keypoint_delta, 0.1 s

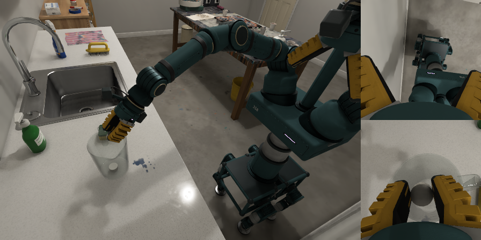R -182 423 396, -61 70 -39, -54 0 84, 27. L 267 159 301, 0 100 0, -41 0 91, 87. Camera 609, 4 67 74, 100 -6 0

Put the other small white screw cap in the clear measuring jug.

R482516494496500507503500495 L499500500499501504503501495
